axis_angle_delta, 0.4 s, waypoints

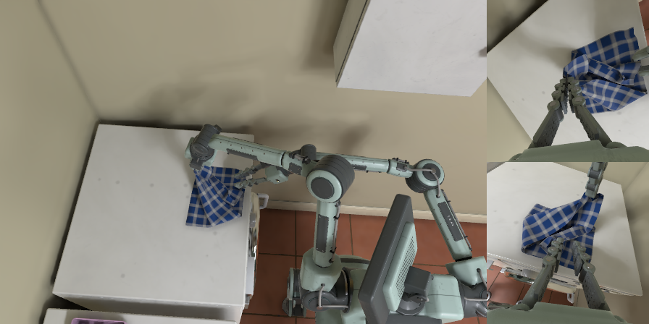R 417 435 922, -7 79 -61, 100 9 0, 20. L 435 579 965, 17 20 -97, -22 -95 -23, 2. Camera -124 434 2070, 47 0 -88, 6 -100 3

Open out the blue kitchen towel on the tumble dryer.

right position: 5.1 -0.5 -3.0; rotation: -0.26 -0.05 0.97 9.2
left rotation: 0.40 0.53 -0.75 0.1; gripper: 0.0
